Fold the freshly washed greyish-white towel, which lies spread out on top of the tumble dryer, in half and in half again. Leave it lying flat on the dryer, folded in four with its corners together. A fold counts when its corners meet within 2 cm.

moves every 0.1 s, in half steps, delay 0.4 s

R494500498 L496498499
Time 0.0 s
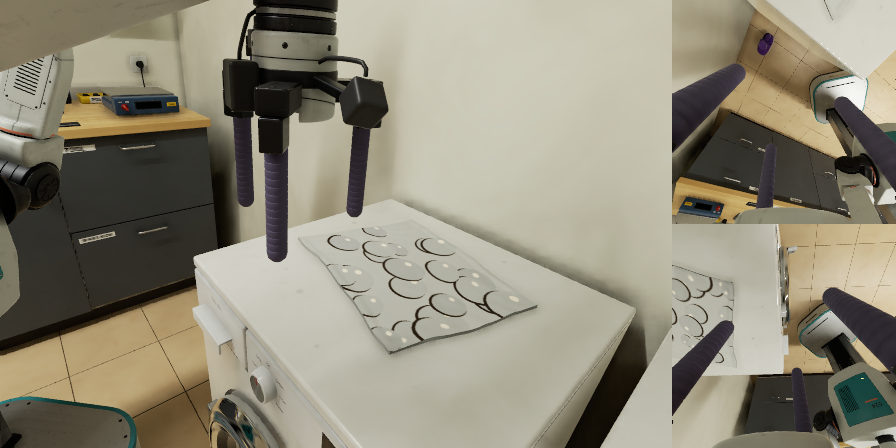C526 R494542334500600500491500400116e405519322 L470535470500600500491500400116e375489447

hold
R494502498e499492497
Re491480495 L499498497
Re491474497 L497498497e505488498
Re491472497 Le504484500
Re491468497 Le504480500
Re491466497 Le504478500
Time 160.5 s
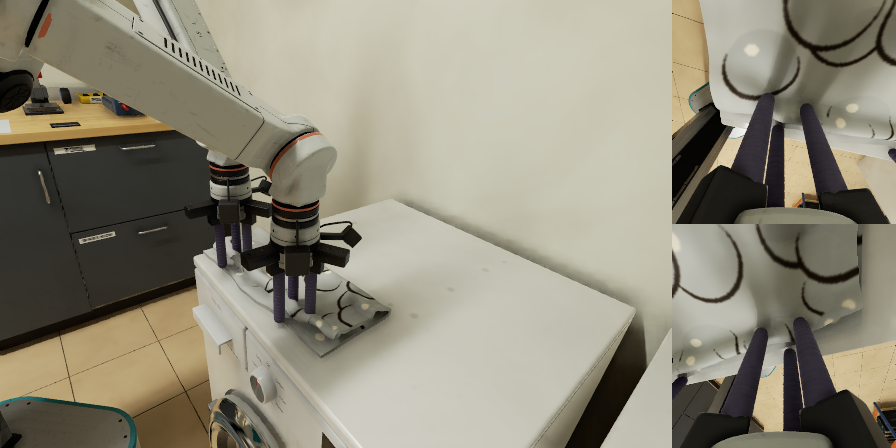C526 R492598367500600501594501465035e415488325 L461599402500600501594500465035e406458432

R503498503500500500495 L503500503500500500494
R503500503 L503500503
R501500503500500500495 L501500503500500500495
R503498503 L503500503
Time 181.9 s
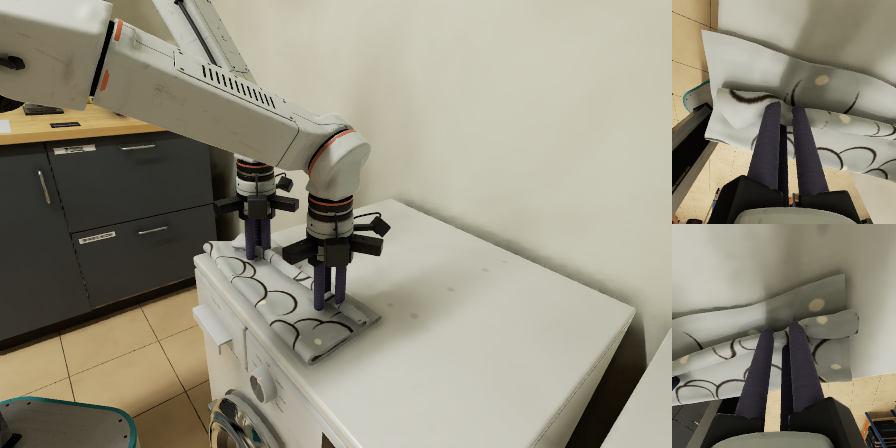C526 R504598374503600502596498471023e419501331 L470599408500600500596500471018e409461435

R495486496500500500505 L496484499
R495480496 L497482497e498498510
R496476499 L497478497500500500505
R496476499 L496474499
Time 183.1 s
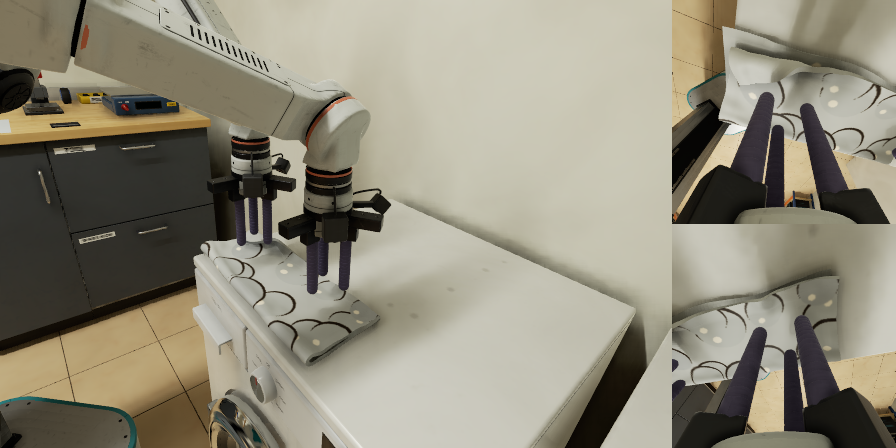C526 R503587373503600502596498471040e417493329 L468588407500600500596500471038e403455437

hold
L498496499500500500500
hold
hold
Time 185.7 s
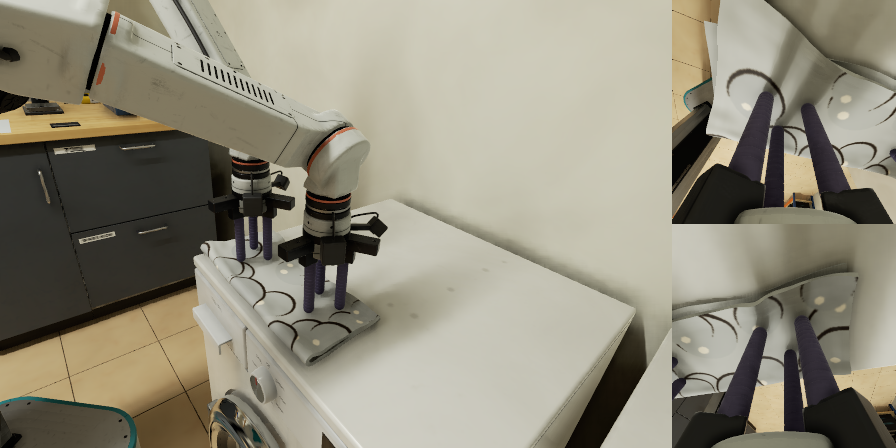C526 R502598373500600501596501471040e419501331 L468598407500600500596500471040e409460434

R489504511 L493506514
R489506513 L492506516
R489504513 L491506518
R486504514 L489506517
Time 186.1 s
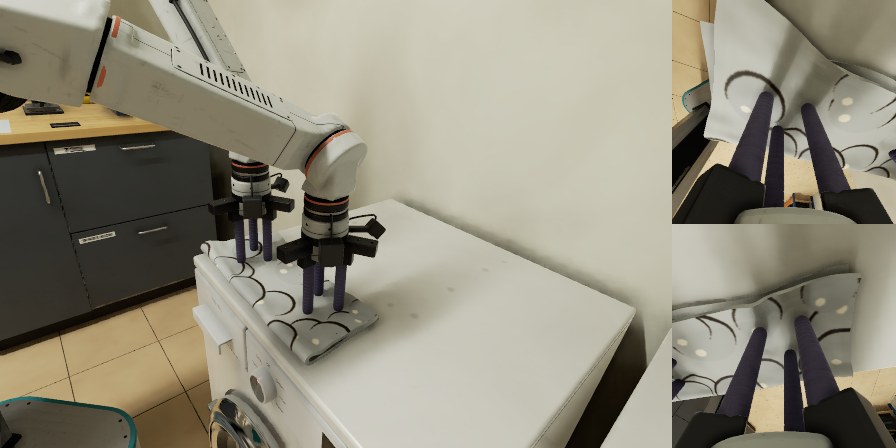C526 R502599374500600500596500471040e419500332 L468599408500600500596500471040e409460435

R486504514 L490506515
R489504513 L490506515
R489504511 L493506514
R490504509 L493506512
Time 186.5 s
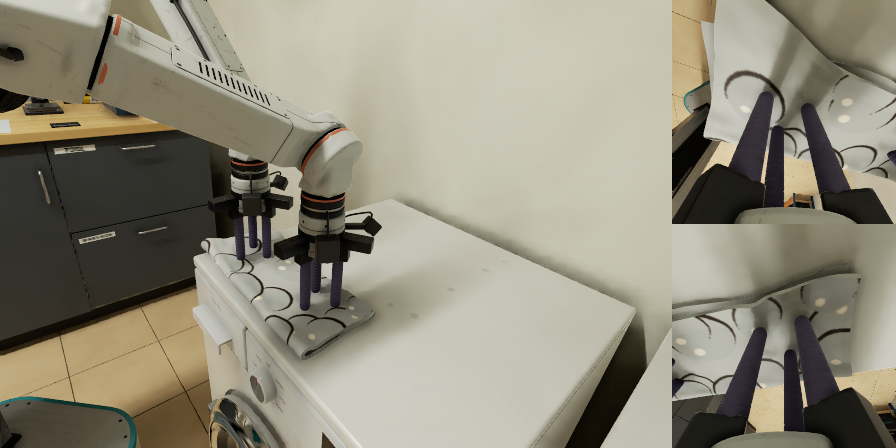C526 R500599376500600500596500471040e418500333 L467599411500600500596500471040e408459437

R493504506 L494498511500502500503
R494504504 L496484511497504497500
L497470509496504492507
L498458510495506490500
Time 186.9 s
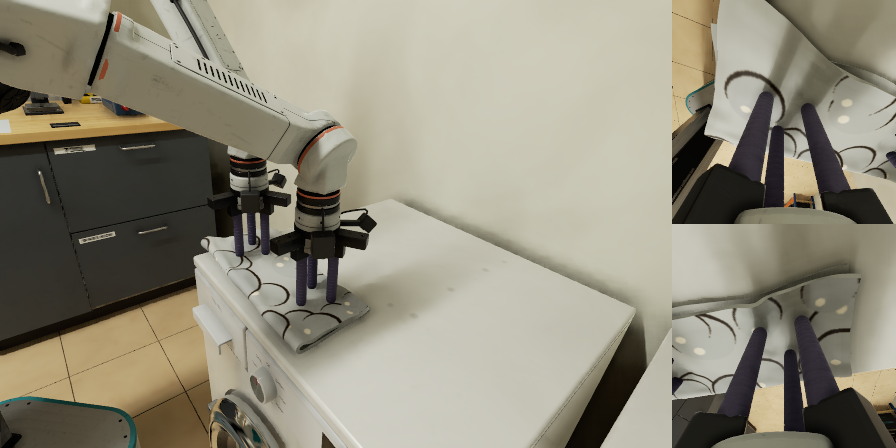C526 R498599379500600500596500471040e418499334 L466599413500600500596500471040e407459439

L498460512493508489504e475484544
L501470513492508488500
L501478513492510488500
L501482513490510486500
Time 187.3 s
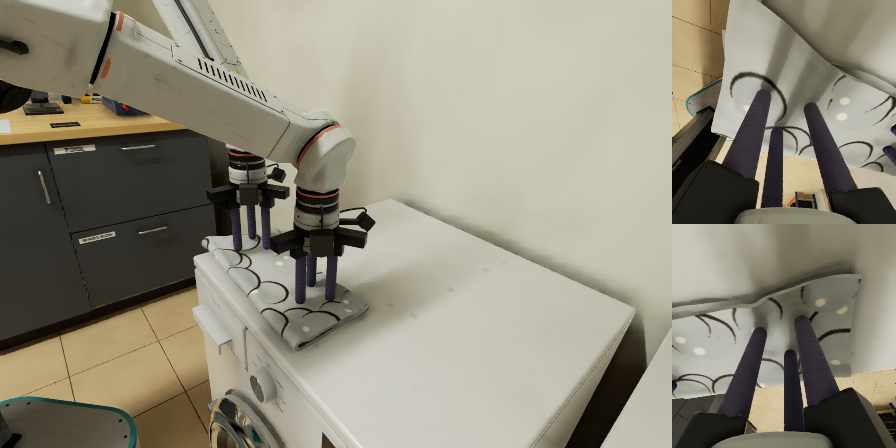C526 R498599380500600500596500471040e418499334 L466594416504600497595495468047e402455443

L501484515490510486503
L501486515489512483500
L500488517489512483500
L500488517489512483500
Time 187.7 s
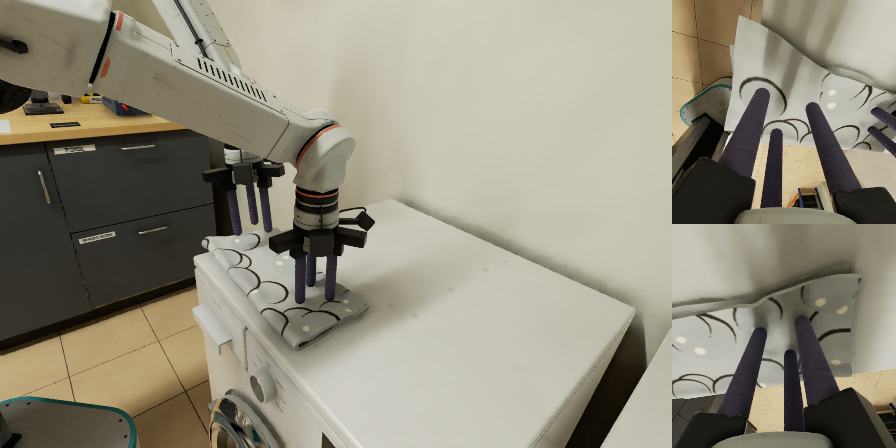C526 R498599380500600500596500471040e418499334 L466588419513599490591484462051e396452454

L500490517487512482505
L499492519487512482500
L501492520488512481500
L501494520490512481500
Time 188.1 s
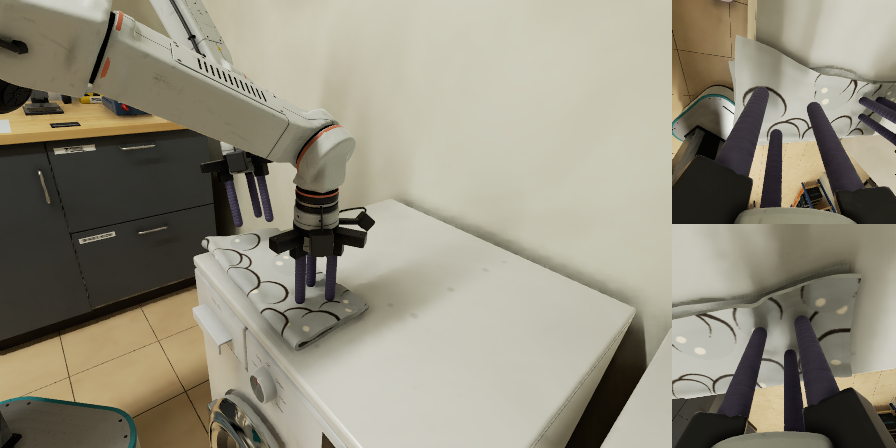C526 R498599380500600500596500471040e418499334 L467586423524595480585470456054e391452467

L501496520489512483504
L499498519487514482500
L499502521487512482500
L498504523489512483500
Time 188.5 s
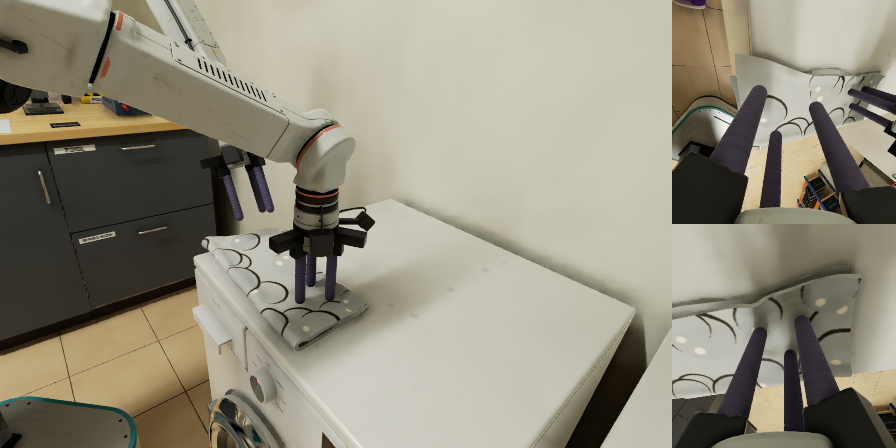C526 R498599380500600500596500471040e418499334 L467584428534589469575454452059e384458483

L499506521489512483503
L499508519489510483500
L499508519490510486500
L499510521492508486500
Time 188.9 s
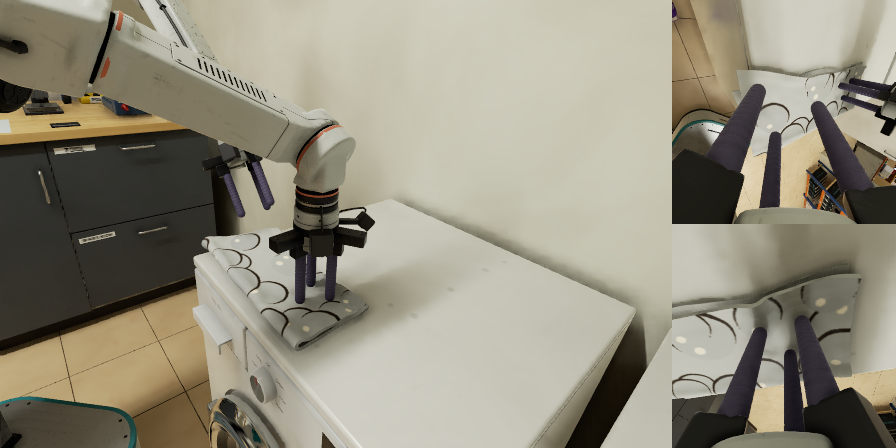C526 R498599380500600500596500471040e418499334 L467585433542580457563440450063e376471502

L497510518492508486503e464584546
L495510513492508488500e474564531
L496510511493508491500e488534515
L498508510495506492500e498514506
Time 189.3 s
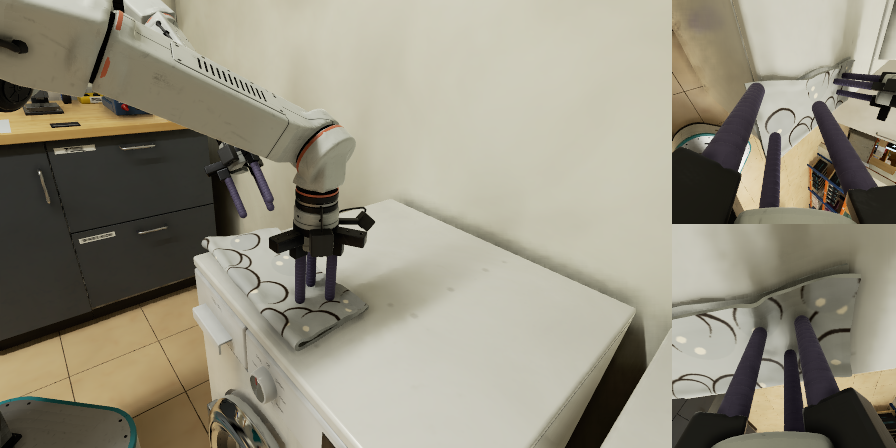C526 R498599380500600500596500471040e418499334 L468587437547571447551430450066e367489517

L499506508496504492500e502504501
L498502506
hold
L498496499
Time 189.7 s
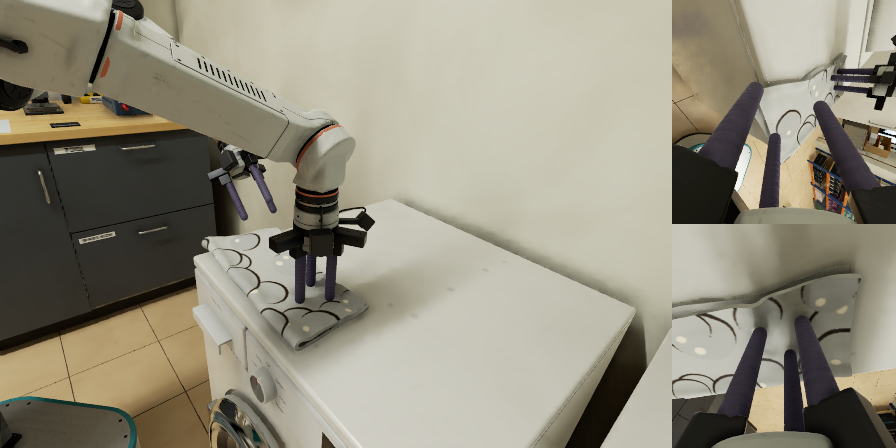C526 R498599380500600500596500471040e418499334 L467589441549564441542423452069e363498521

hold
hold
hold
hold
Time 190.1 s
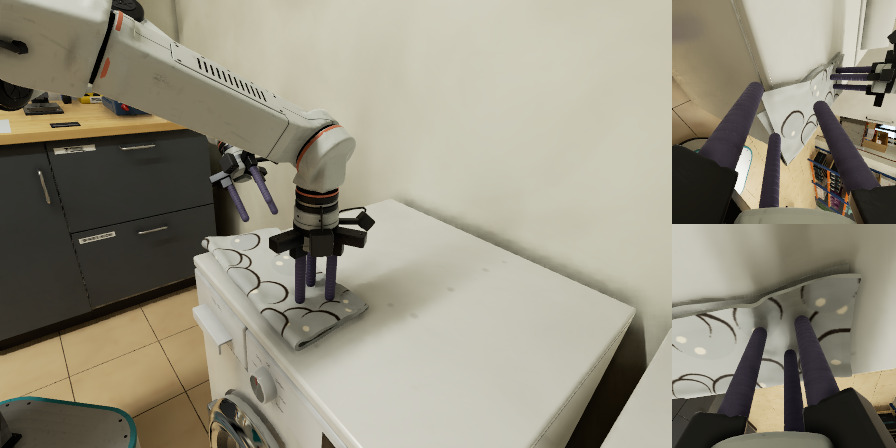C526 R498599380500600500596500471040e418499334 L467590442550562439539421452069e363498521

L497496501
hold
L498498499
hold
L498498499500500500503
L499504497
L501514498500500500504
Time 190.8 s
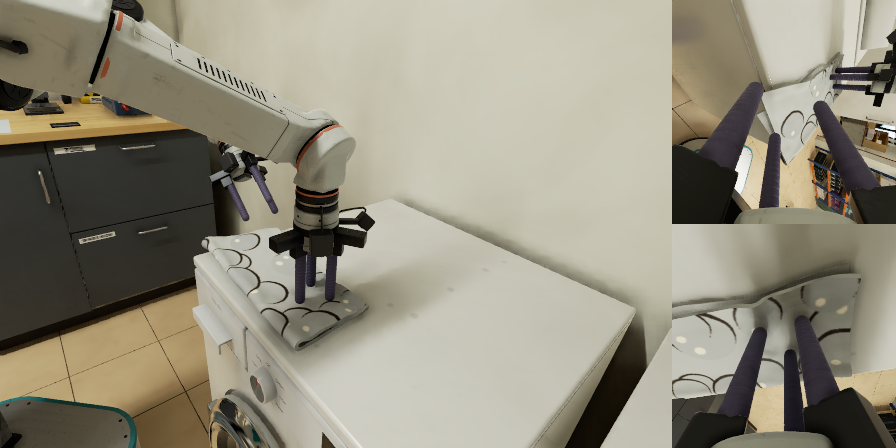C526 R498599380500600500596500471040e418499334 L467590442550562439539421452069e363497521

L503518497
L503518497
L502516494
L505514493500500500505
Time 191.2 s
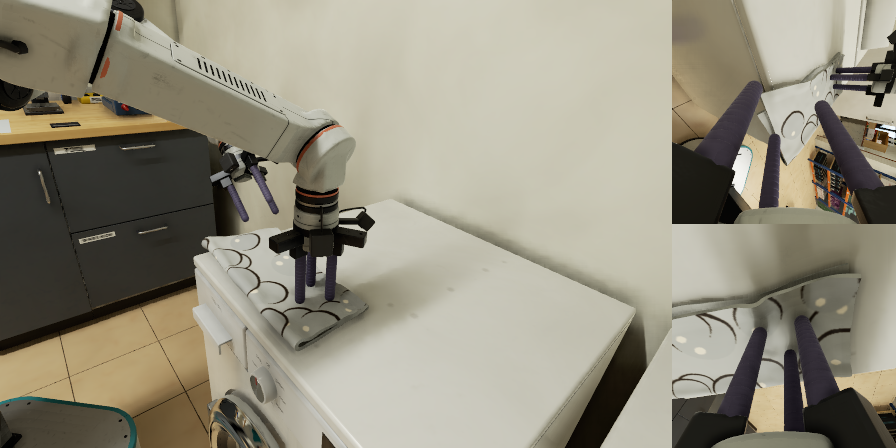C526 R498599380500600500596500471040e418499334 L467591442550562439539421452076e363499521

L507514494
L507514492
L507512488
L509512486
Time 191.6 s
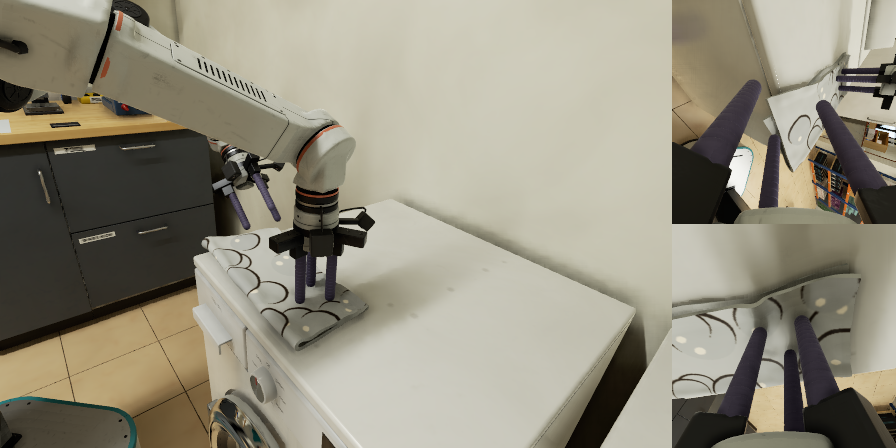C526 R498599380500600500596500471040e418499334 L469595441550562439539421452080e366502521

L510510485
L511508481
L511502481
L509498482
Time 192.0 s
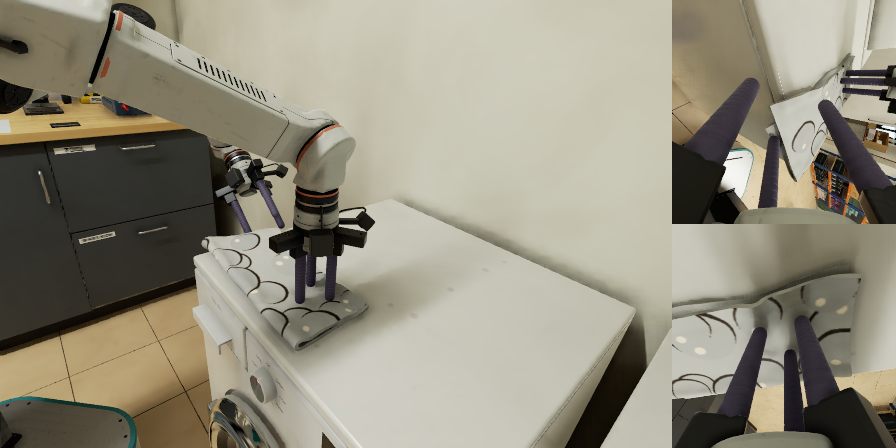C526 R498599380500600500596500471040e418499334 L471599439550562439539421452081e370505521

L507496486
L507496486
L507496488
L503496493501500498491
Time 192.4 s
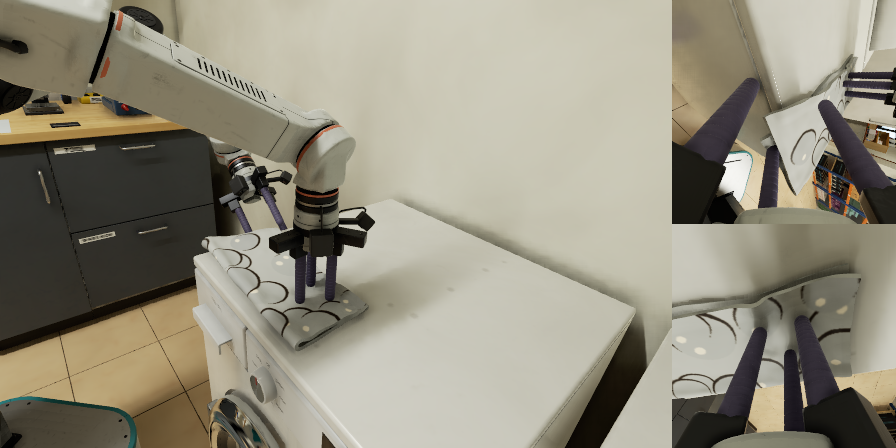C526 R498599380500600500596500471040e418499334 L474601435550562439539421452081e376505519

L501492498
L498490499500500500483
L498486499
L498480499500500500490
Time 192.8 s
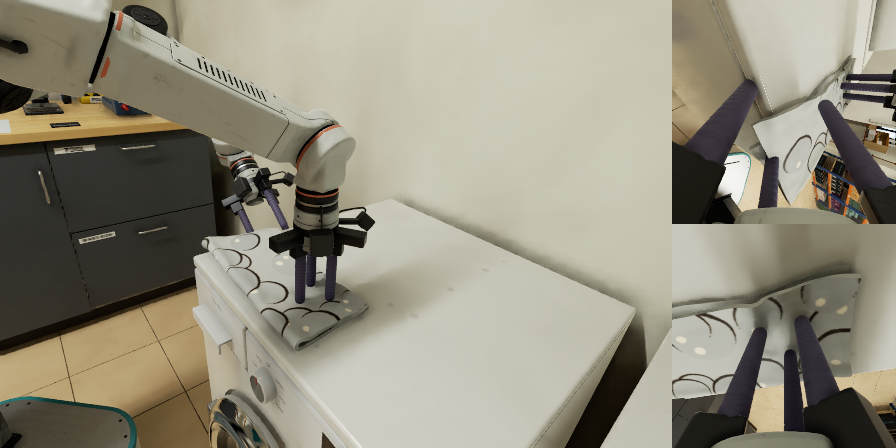C526 R498599380500600500596500471040e418499334 L476601433550562439539421452081e378505518

L496484500500500500491
L496482499501500498490
L496488500501500498489
L495494502500500500479
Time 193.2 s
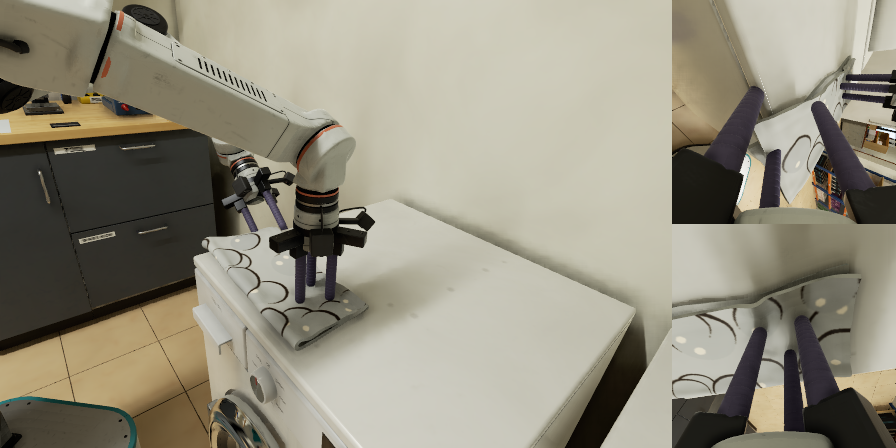C526 R498599380500600500596500471040e418499334 L476600434550562439540422452061e377503518

L496492500
L497488497499500497490
L496494499499500497490
L499492497499500497490
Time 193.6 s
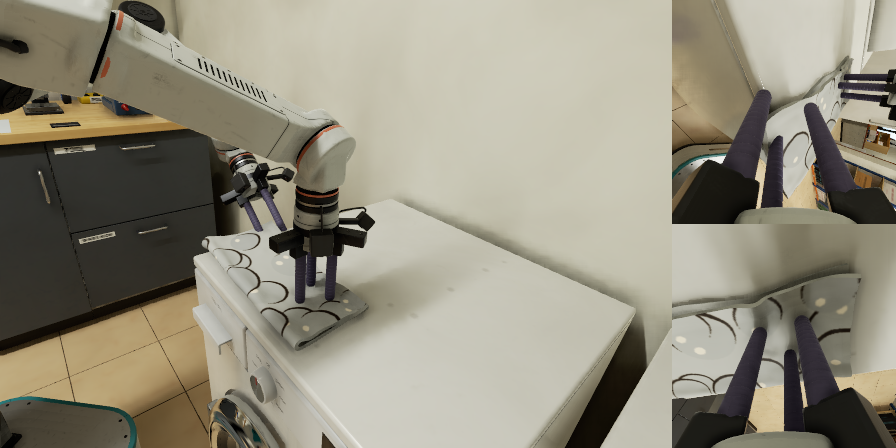C526 R498599380500600500596500471040e418499334 L475599435550562440540422452041e376502518

L496494499
L499490497499502497492
L496494499
L499494497497500497495
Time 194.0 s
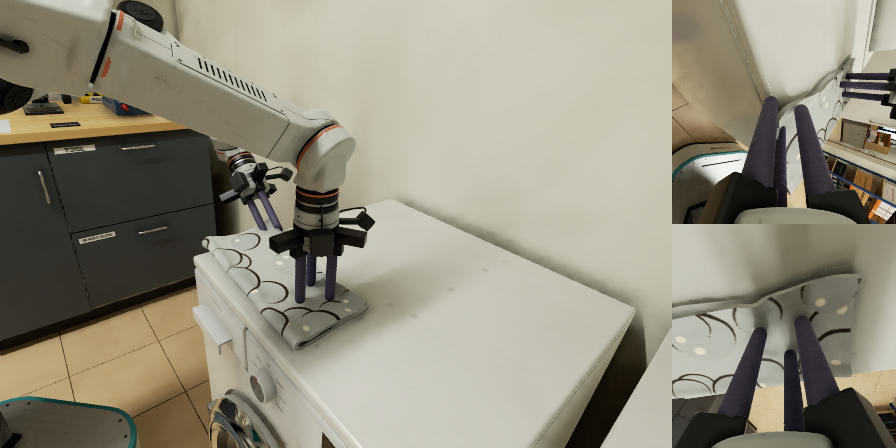C526 R498599380500600500596500471040e418499334 L474599436550562440540422452021e375502518

L498500499498500499495
L498502499500500500495
L496502499
hold
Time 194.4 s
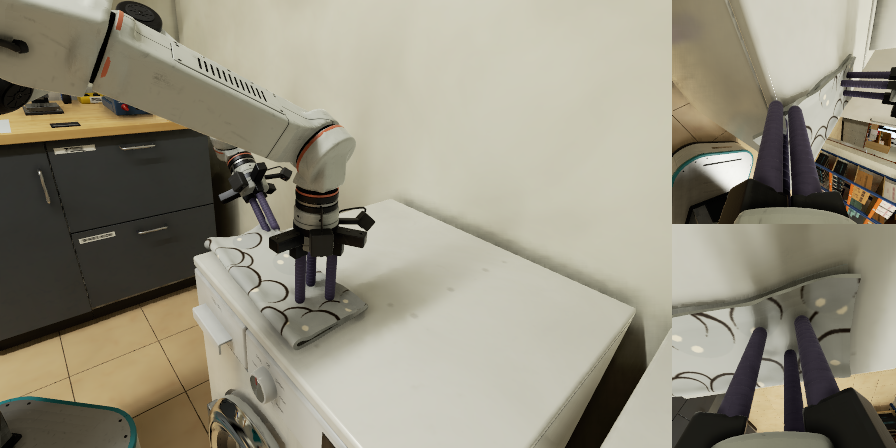C526 R498599380500600500596500471040e418499334 L473599437550562439539422452010e373503519

hold
L496498499500500500500
L497492497
R495504496 L495486496
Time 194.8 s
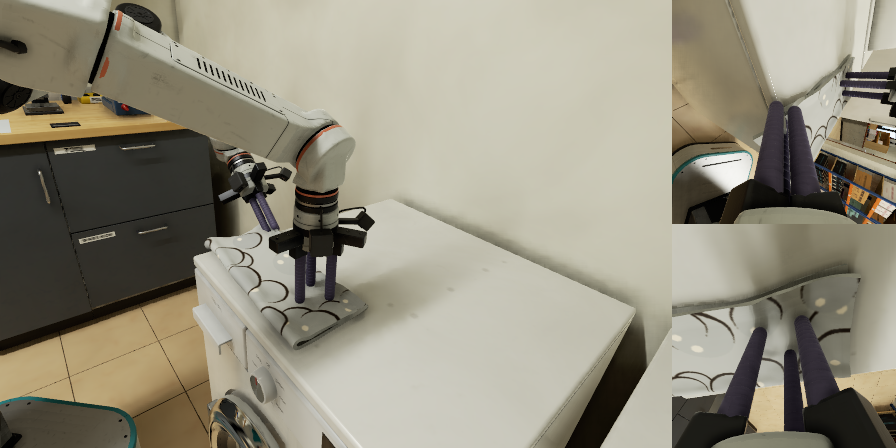C526 R498599380500600500596500471040e418499334 L473599437550562439539421452009e373504519

L496482494
L496482494
L495484496
L493482495
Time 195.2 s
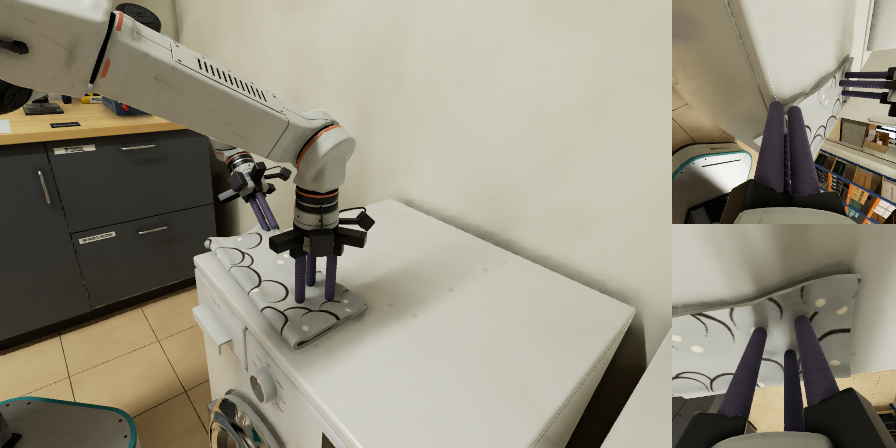C526 R498599380500600500596500471040e418499334 L473598437550562439539421452009e373503519

L494480493
L495478492
L495480492
L493478491
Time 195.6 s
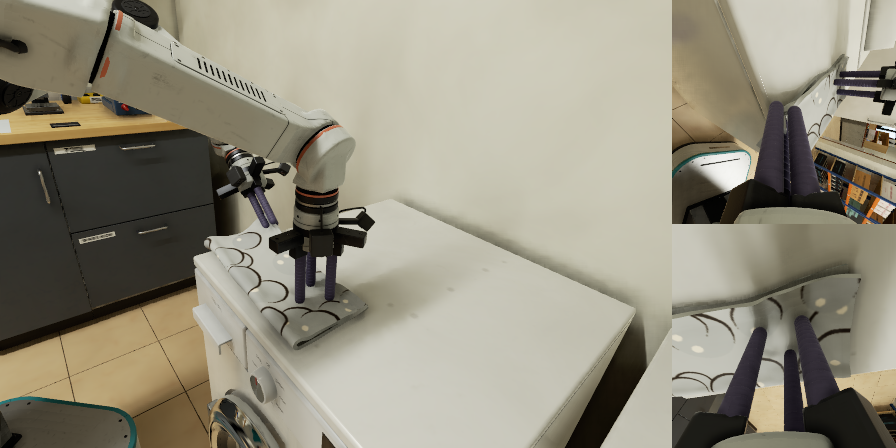C526 R498599380500600500596500471040e418499334 L472595436550562439539421452009e372500519

L493476489
L493476489
L494476487
L492476486
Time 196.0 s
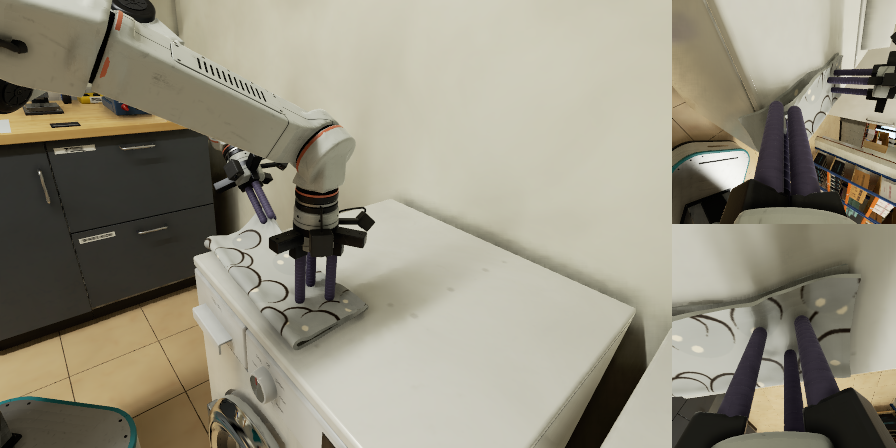C526 R498599380500600500596500471040e418499334 L471590434550562439539421452009e371496518

L490476486
L491478484
L491478484
L491480484
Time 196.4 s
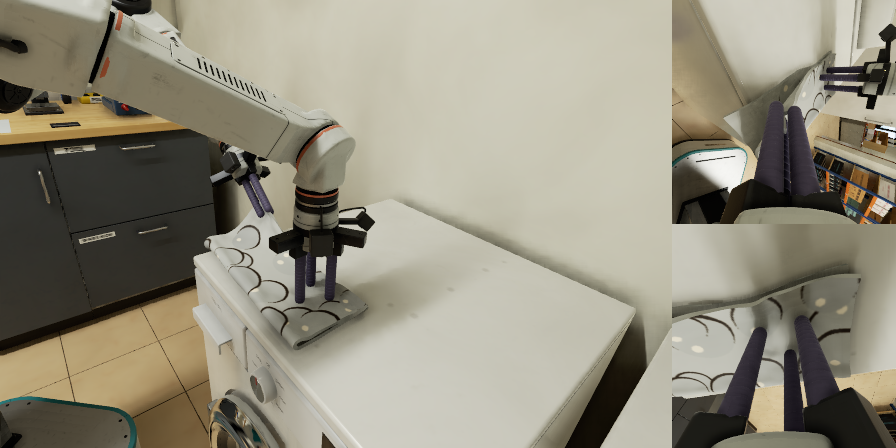C526 R498599380500600500596500471040e418499334 L470585432550562439539421452009e370491516

L489482483
L484482479
L481482476
L481484476
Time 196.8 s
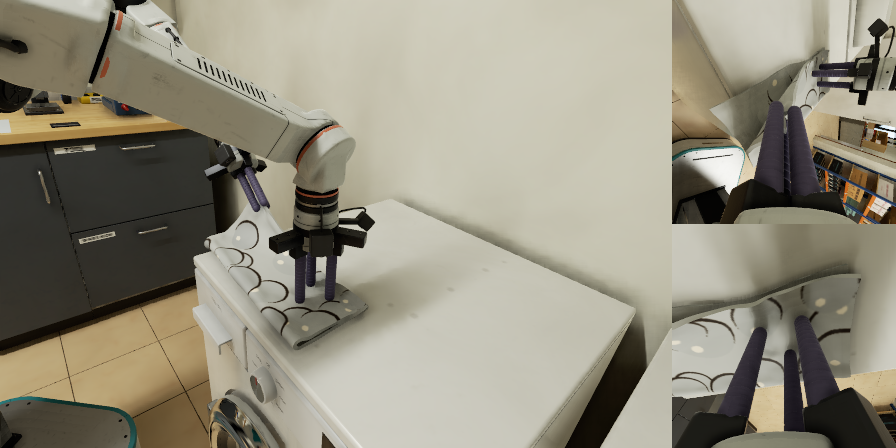C526 R498599380500600500596500471040e418499334 L469581429550562439539421452009e370487514

L482488480
L489496489
L496504499
L502512505
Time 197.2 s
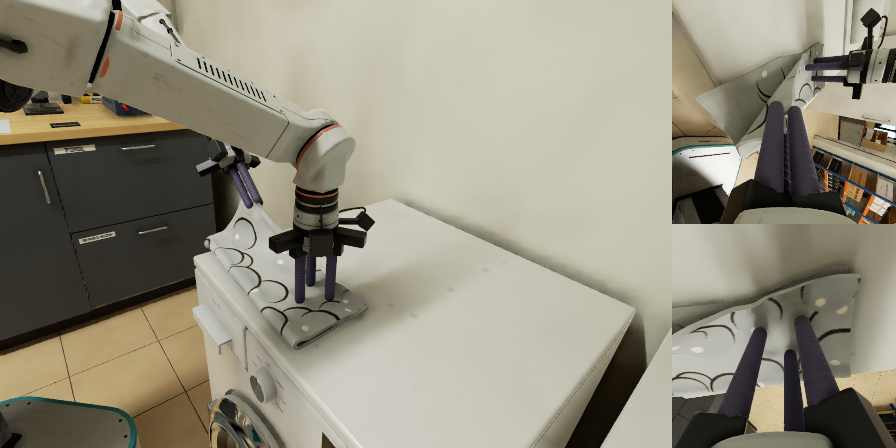C526 R498599380500600500596500471040e418499334 L465578424550562439539421452009e370482512

L503520510
L502526511
L502526511
L502522511
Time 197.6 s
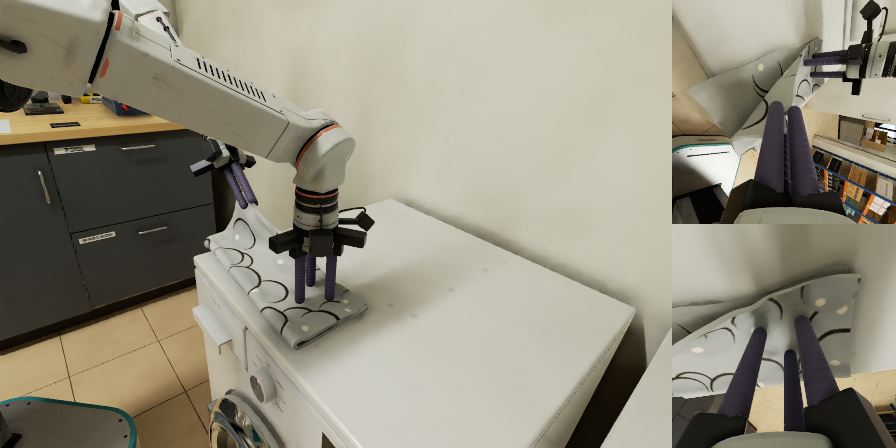C526 R498599380500600500596500471040e418499334 L465579423550562439539421452009e370483513

L503520510
L501518509
L500518511
L500516511
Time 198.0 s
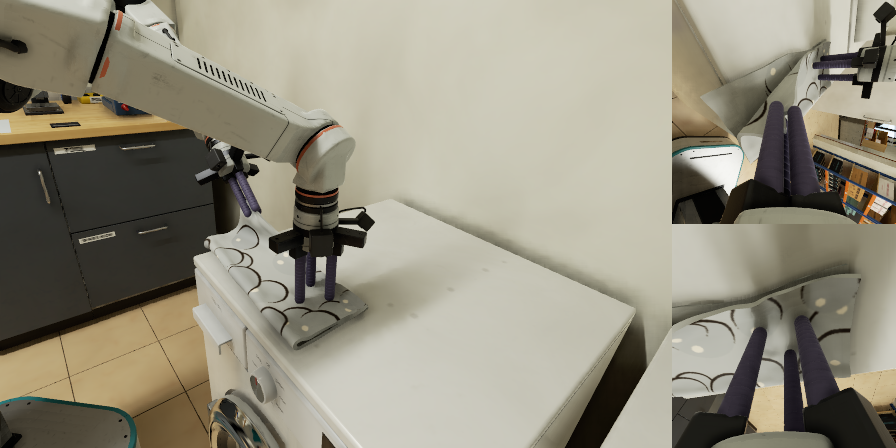C526 R498599380500600500596500471040e418499334 L466585426550562439539421452009e371488515

L501514509
L499514508
L499514508
L499514508
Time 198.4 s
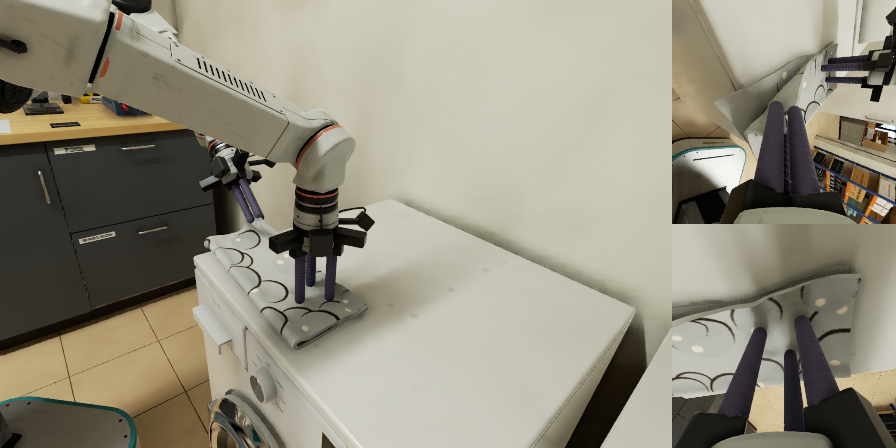C526 R498599380500600500596500471040e418499334 L466589429550562439539421452009e371493517

L500512506
L499510504
L497510503
L499510504
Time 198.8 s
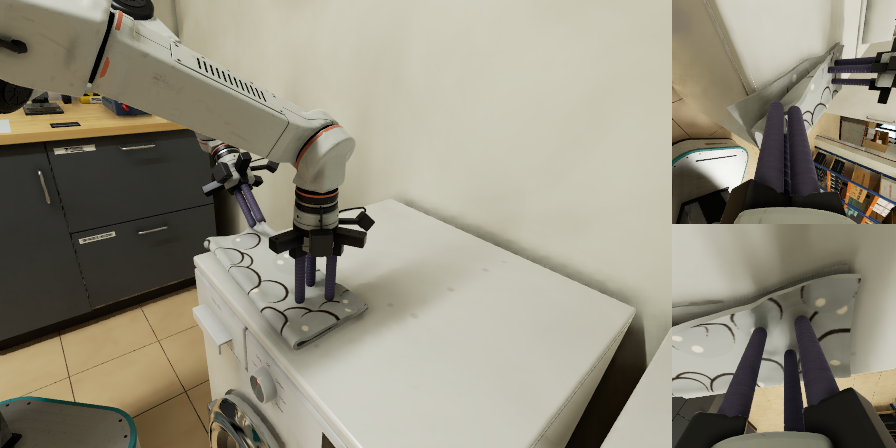C526 R498599380500600500596500471040e418499334 L467593431550562439539421452009e371496518

L499508504
hold
hold
hold
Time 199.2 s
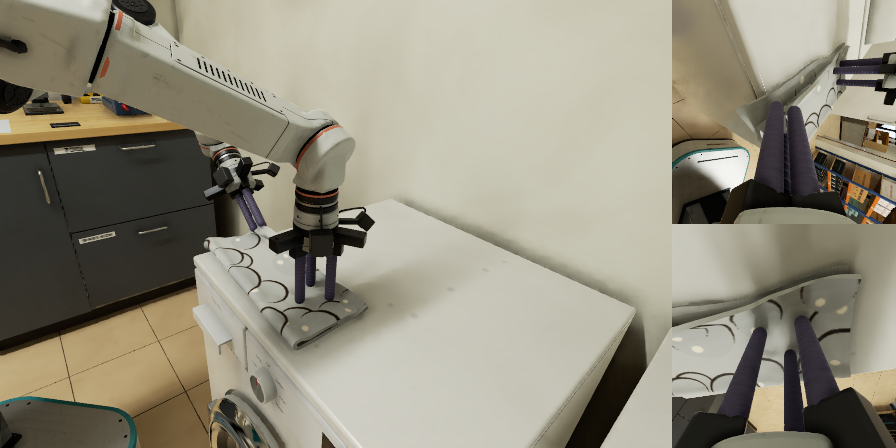C526 R498599380500600500596500471040e418499334 L467596432550562439539421452008e371499519

hold
L501492498
L503486499
L505482498
L505482498
L505480498
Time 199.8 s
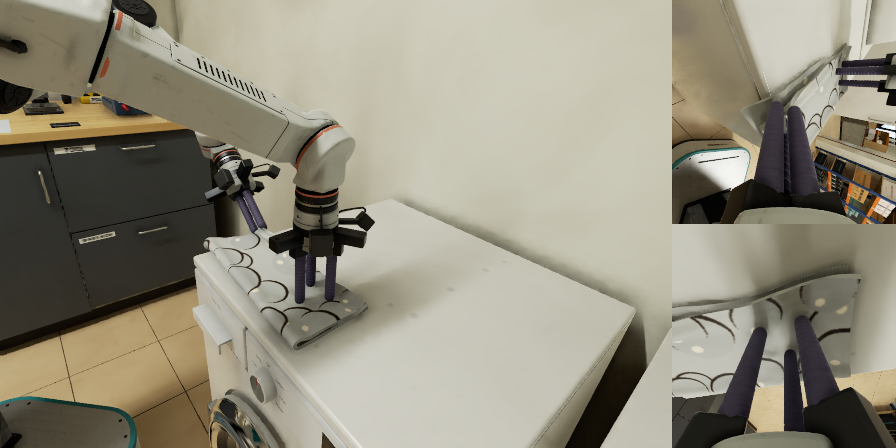C526 R498599380500600500596500471040e418499334 L467596432550562439539421452008e371499519

L503478497
L501476496
L501476496
L500476496
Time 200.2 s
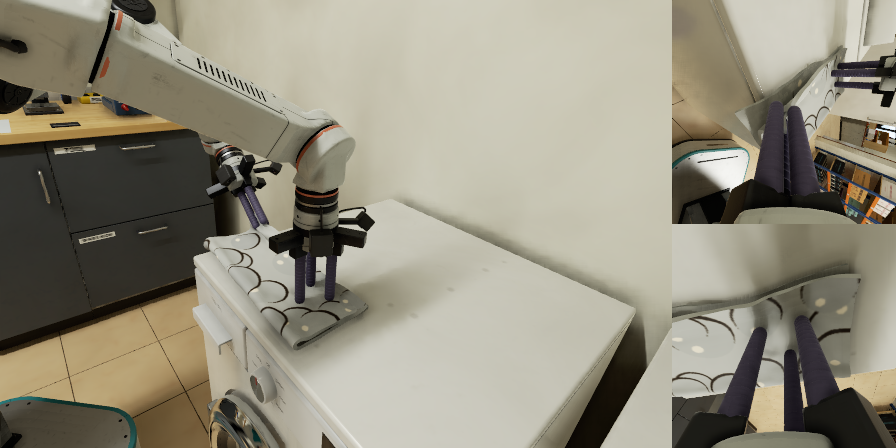C526 R498599380500600500596500471040e418499334 L468593432550562439539421452008e371496518

L496476494
L496474492
L496474488
L496472483
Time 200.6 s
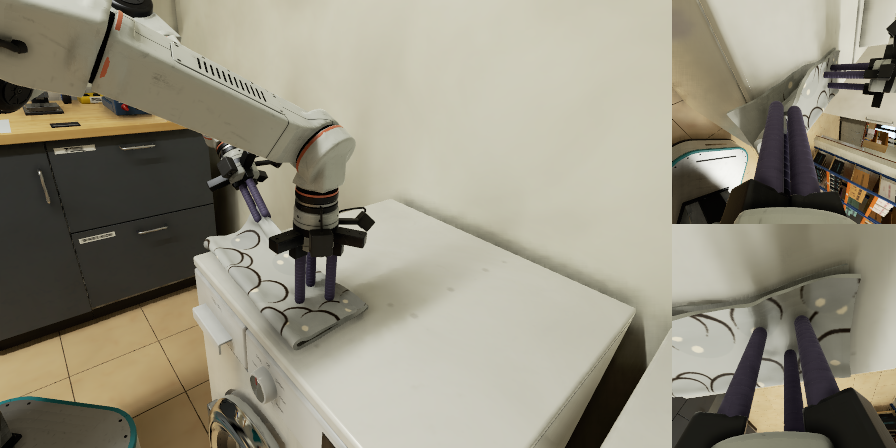C526 R498599380500600500596500471040e418499334 L469588432550562439539421452008e371492517

L494470481
L494470481
L494472481
L495472479
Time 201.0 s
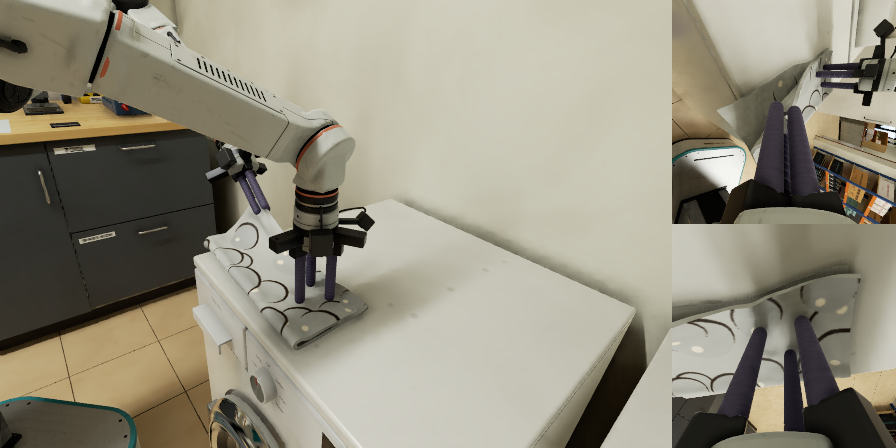C526 R498599380500600500596500471040e418499334 L469583430550562439539421452008e370488515

L493472478
L491472478
L492472476
L490472475
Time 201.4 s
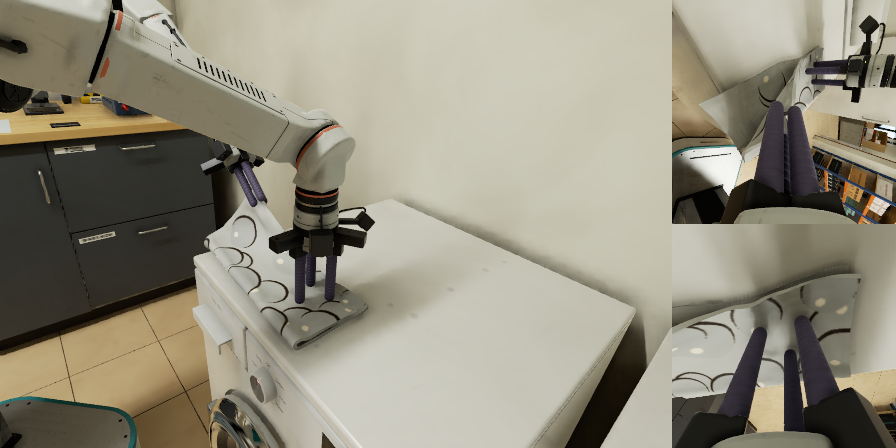C526 R498599380500600500596500471040e418499334 L468577426550562439539421452008e370482512

L489472472
L487474472
L488476470
L486482469
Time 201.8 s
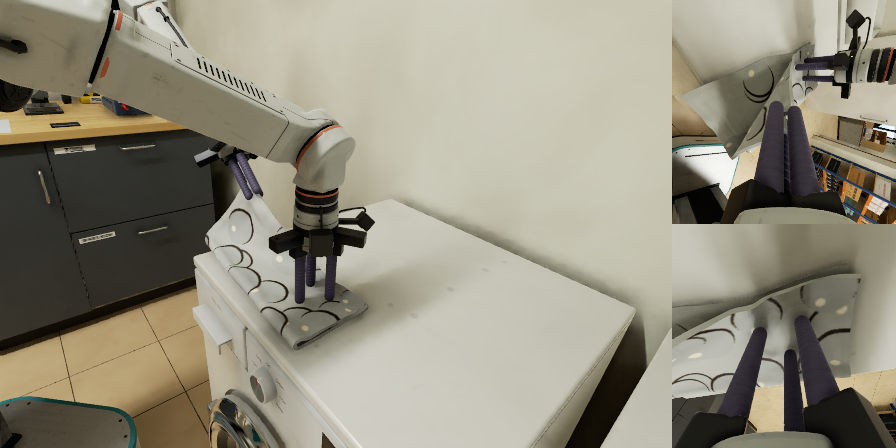C526 R498599380500600500596500471040e418499334 L467571421550562439539421452008e369476509

L483490472
L476496472
L468504471
L469510476
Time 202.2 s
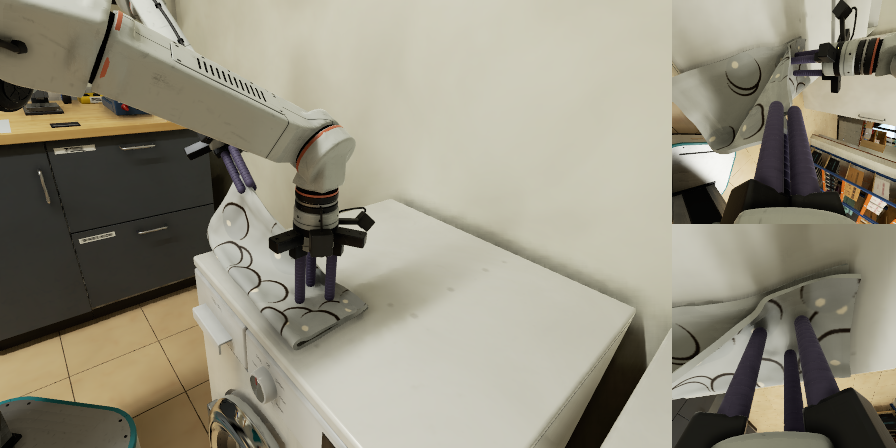C526 R498599380500600500596500471040e418499334 L464566415550562439539421452008e370471505

L475512482
L486514497
L500516513
L508516524
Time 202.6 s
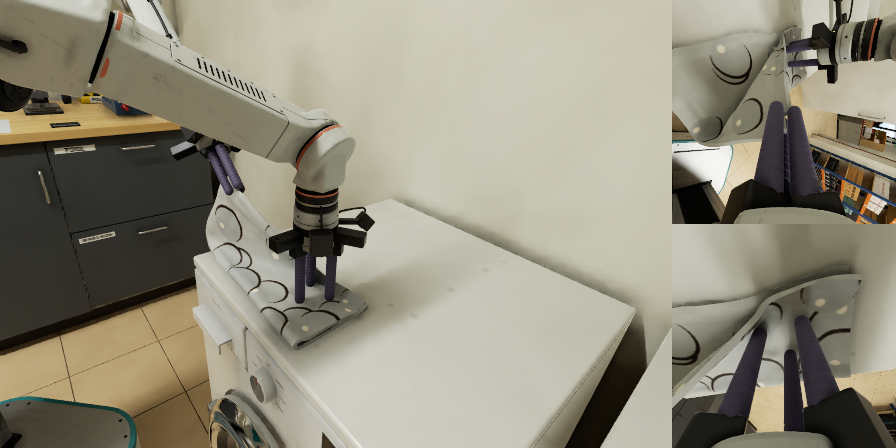C526 R498599380500600500596500471040e418499334 L459566409550562439539421452008e370468503

L512516530
L511518528
L512518526
L511520523
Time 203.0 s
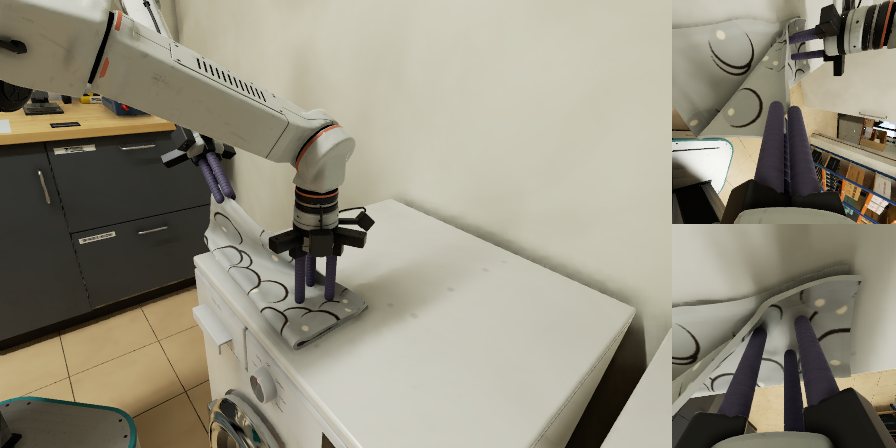C526 R498599380500600501596500471040e418499334 L458570410550562439539421452008e371472505

L509520522
L509520522
L508520520
L508520520
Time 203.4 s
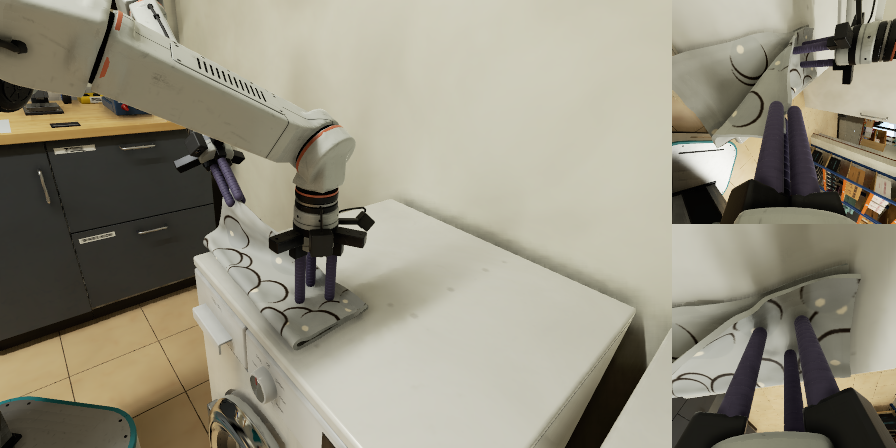C526 R498599380500600500596500471040e418499334 L461574416550562439539421452008e371478509

L506518519
L506518519
L504520517
L505520515
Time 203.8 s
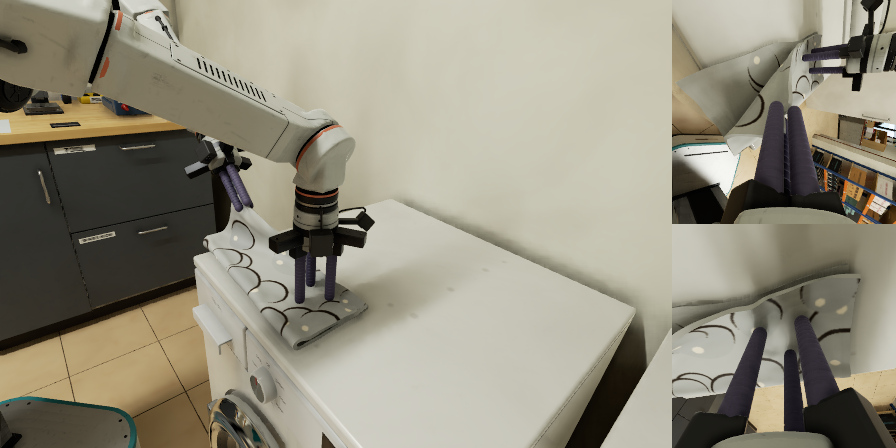C526 R498599380500600500596500471040e418499334 L463579421550562439539421452008e371483512

L505518515
L503518514
L501518513
L504518512
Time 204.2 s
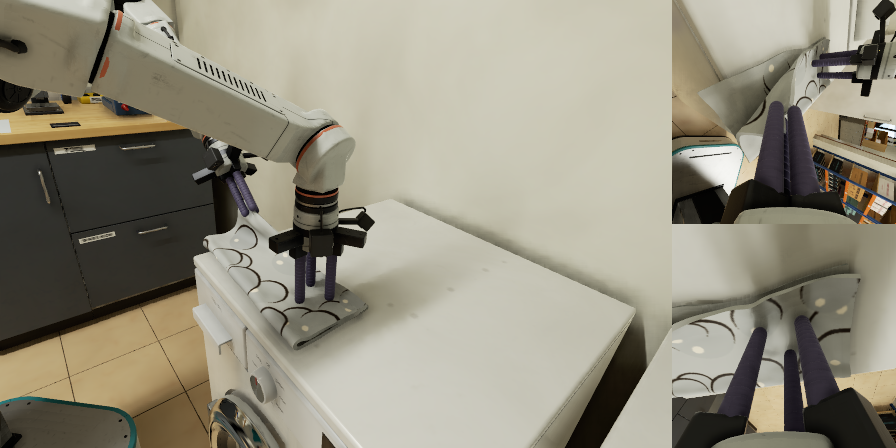C526 R498599380500600500596500471040e418499334 L464584425550562439539421452008e371488515

L503518510
L501516509
L501514509
L502512507
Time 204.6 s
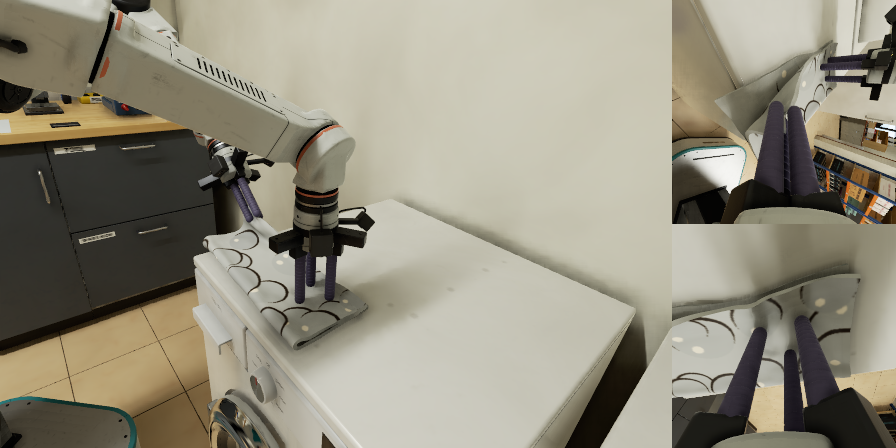C526 R498599380500600500596500471040e418499334 L466589429550562439539421452008e371493517

L502512505
L500512504
L500510504
L499504502
